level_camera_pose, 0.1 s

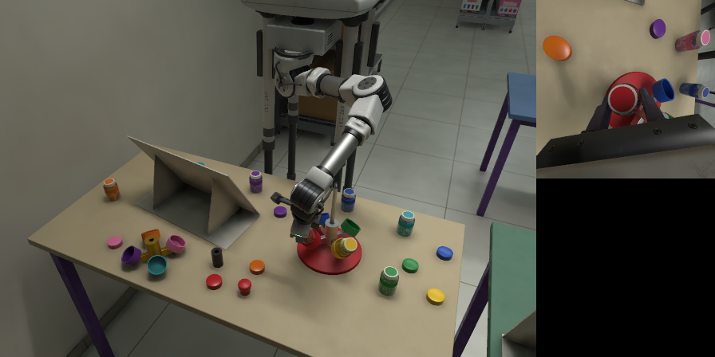R 86 809 843, 1 91 42, 30 -40 86, 47. Base. Camera 926, -1 59 81, 100 2 0
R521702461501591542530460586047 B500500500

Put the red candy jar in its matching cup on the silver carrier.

R522703461501591542530460586037
